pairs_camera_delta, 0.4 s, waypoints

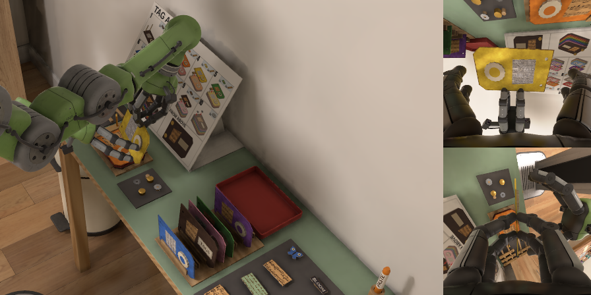R -200 -73 1558, -44 75 50, -80 -7 -59, 0, tips 19 -7 146, 18 6 146, -18 6 146, -18 -7 146. L -247 -45 1572, 79 9 61, -41 -65 63, 126, tips 18 89 137, 18 -89 137, -18 -89 137, -18 89 137. Base. Camera 1239, 8 -71 -70

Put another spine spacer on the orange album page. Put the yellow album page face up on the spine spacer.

R: position x=-3 y=-3 z=+2 rotation rx=+0.4 ry=-0.1 rz=-0.2 thumb thumb_x=+0 thumb_y=+12 thumb_z=-6 index index_x=+0 index_y=-18 index_z=-9 middle middle_x=+0 middle_y=-18 middle_z=-9 ring ring_x=+0 ring_y=+18 ring_z=-9 | L: position x=+3 y=+2 z=-4 rotation rx=+0.7 ry=+1.5 rz=-1.0 thumb thumb_x=+0 thumb_y=+0 thumb_z=+0 index index_x=+0 index_y=+0 index_z=+0 middle middle_x=+0 middle_y=+0 middle_z=+0 ring ring_x=+0 ring_y=+0 ring_z=+0 | base forward=-1 left=+0 turn_left=+0.0
